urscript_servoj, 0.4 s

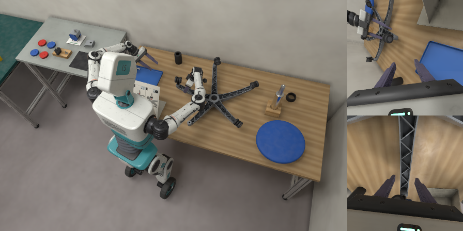R joints 77 17 -92 51 103 -68 116, 591 -73 98, -2 34 -94, -100 -6 0, 70. L joints 92 46 -118 62 -27 55 28, 599 238 178, 18 -68 -71, -59 51 -63, 66. Torso joints 371. Base. Camera -418 -763 1806, 38 33 -87, 53 -84 -9
servoj([1.3474, 0.2955, -1.6131, 0.8894, 1.7903, -1.1836, 2.0188]) # right
rq_move(116) # right
servoj([1.6029, 0.8089, -2.0552, 1.0802, -0.4629, 0.9681, 0.4935]) # left
rq_move(123) # left
set_torso([0.371])
set_base([0.000, 0.000, 0.0000])

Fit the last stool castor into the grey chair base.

servoj([1.3833, 0.3692, -1.5920, 0.9914, 1.8013, -1.2633, 1.9485]) # right
servoj([1.5961, 0.8454, -2.0297, 1.0519, -0.5636, 1.0020, 0.2325]) # left
